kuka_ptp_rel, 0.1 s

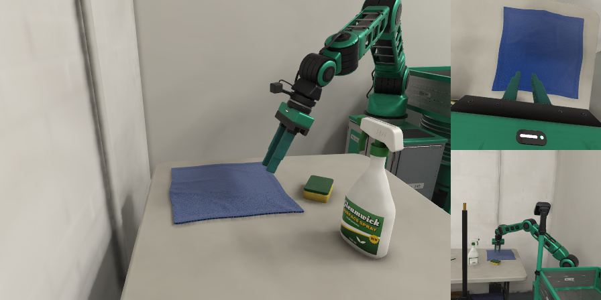R joints -47 51 -3 64 20 44 27, 920 472 827, 40 2 -92, 4 -100 -1, 30. Camera 1121 1231 1169, -10 -93 -36, -99 11 0

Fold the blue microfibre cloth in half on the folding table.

PTP_REL {A1 -0.71, A2 0.56, A3 -0.19, A4 -1.36, A5 0.41, A6 0.93, A7 0.13}
